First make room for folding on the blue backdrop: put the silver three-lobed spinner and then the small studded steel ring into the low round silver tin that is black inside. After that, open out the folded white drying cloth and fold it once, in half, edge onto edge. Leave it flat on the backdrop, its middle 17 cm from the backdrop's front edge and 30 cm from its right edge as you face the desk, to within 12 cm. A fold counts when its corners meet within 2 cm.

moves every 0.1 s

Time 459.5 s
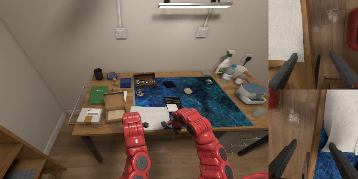C543 R564689345501599517491483598080e581629292 L499689341501598518506518402080e505624283

R498505469511500503500e517514450 L498504474510500503500
L497503484
hold
hold
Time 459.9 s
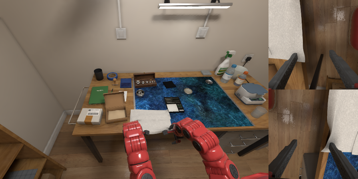C543 R564690339499597525492475597080e585632279 L498690336499597525505525403080e509628271

L499500500
hold
R500498501 L499498501
R501494505 L499493505e498503508
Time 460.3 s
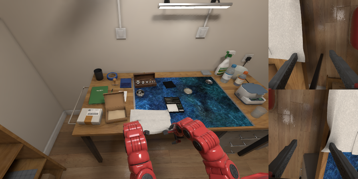C543 R564690339499597525492475597080e585632279 L498690336499597525505525403080e509628271

R503490512498500500500 L499489511498500500500e495504518
R504489522495500499500 L498488521495500500500
R504493525493500499500 L497494524492500499500
R501501519 L496503519
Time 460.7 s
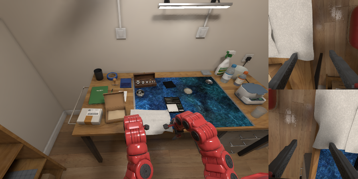C543 R565688346499598519492481598080e584630286 L498688342498598519505519402080e507629279

R500506510 L497507510
R500505502 L499507501
R501502497 L500503497501500499500
R501502491502500500500 L500502491503500500500
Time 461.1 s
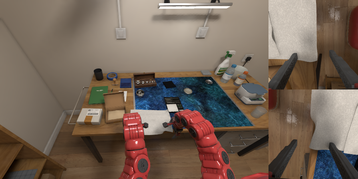C543 R565689347499598518492482598080e582631289 L498690343499598518505518402080e505629283

R500502486504500500500 L500502487504500500500
R500503481505500500500 L500502482505500500500
R500503480505500500500 L500502482505500501500
Le504507483
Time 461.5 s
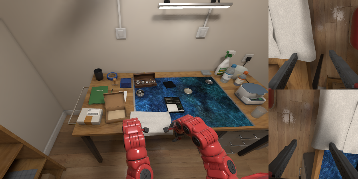C543 R565690342499597524492476597080e585632282 L498690338499597524505524403080e507630275

R501500491504501501500 L499500494504500501500
R501496496509502501500 L497495498509501501500e500511481
R502493497515503502500e505509463 L495492499515501501500
R501494497521503502500e502515451 L495492499521501501500
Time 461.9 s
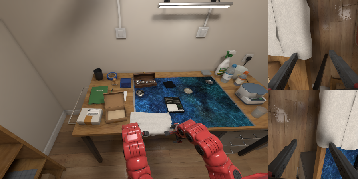C543 R566689340499594535494465594080e587633274 L497689337499594534504534406080e508633268

R499498497524502503500e494525443 L496497499524500502500e494522446
R499501500526501502500e490527440 L497501500526499502500e489527443
R498502501527500502500 L498502501527499502500
R499501502527499502500e482529441 L499502501527500502500
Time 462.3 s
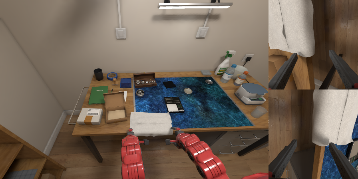C543 R566690341498581559496441581080e584641257 L497689338497581558504558419080e505640252

R499501502527499502500 L499501501528500501500e480526447
R499501501527500501500 L499500502528500501500e478528453
R500500502527500501500 L498500503528500501500
R499499503528500501500 L499500503527500501500
